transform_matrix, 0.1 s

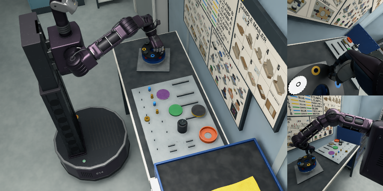R 537 28 121, 0 0 -100, 30 -95 0, 9, tips 13 24 104, 14 53 105, 6 38 52, -9 36 46, -18 35 43. Base. Camera 129 -1400 1577, 12 61 -78, 96 -28 -7
matrix: 0.954 0.299 0.002 0.537 0.299 -0.954 0.001 0.028 0.002 0.000 -1.000 0.121; gripper: 0.009; thumb: 0.013 0.024 0.104; index: 0.014 0.053 0.105; middle: 0.006 0.038 0.052; ring: -0.009 0.036 0.046; little: -0.018 0.035 0.043
base: 0.000 0.000 0.000

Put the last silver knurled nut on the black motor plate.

matrix: 0.954 0.301 0.001 0.537 0.301 -0.954 0.001 0.027 0.001 -0.001 -1.000 0.120; gripper: 0.000; thumb: 0.015 0.029 0.104; middle: 0.006 0.036 0.058
